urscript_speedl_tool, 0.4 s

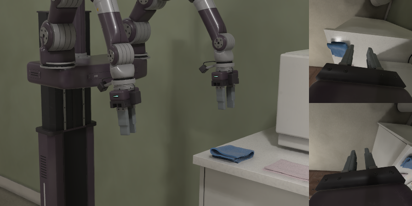R -74 389 1455, 10 99 -9, 46 3 88, 26. L 261 378 1772, 7 99 -8, 73 0 68, 40. Camera 1434, 0 21 98, 100 -1 0

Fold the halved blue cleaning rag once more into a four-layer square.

halt
